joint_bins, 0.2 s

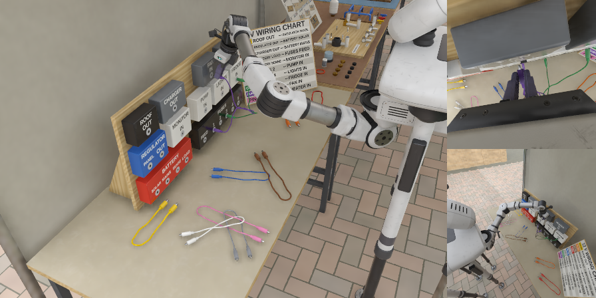R joints -38 111 76 83 86 91 132, 850 -67 324, 38 0 -93, 0 -100 0, 12. Torso joints 654. Base. Camera 145 1166 1051, 39 -69 -61, -88 -46 -4

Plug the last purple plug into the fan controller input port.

132 128 129 122 126 131 131 0 128 128 128 128
